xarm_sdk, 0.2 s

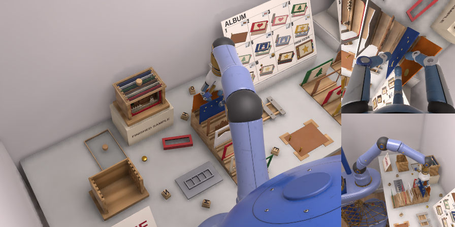R 520 -282 190, 0 0 -100, 99 -14 0, 36, tips 0 -25 147, 22 13 146, -22 13 146. Base. Camera -142 461 1424, 47 -37 -80, -63 -78 0
arm.set_servo_cartesian([519.6, -281.6, 190.5, 179.8, 0.0, 82.0])
arm.set_gripper_position(213)
arm.move_thumb(0.0, -25.3, 146.5)
arm.move_index(22.4, 13.3, 146.3)
arm.move_middle(-22.5, 13.3, 146.4)
base.move(0.0, 0.0, 0.0)

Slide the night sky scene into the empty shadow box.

arm.set_gripper_position(169)
arm.move_thumb(0.0, -20.3, 146.5)
arm.move_index(18.4, 11.3, 146.3)
arm.move_middle(-18.5, 11.3, 146.3)
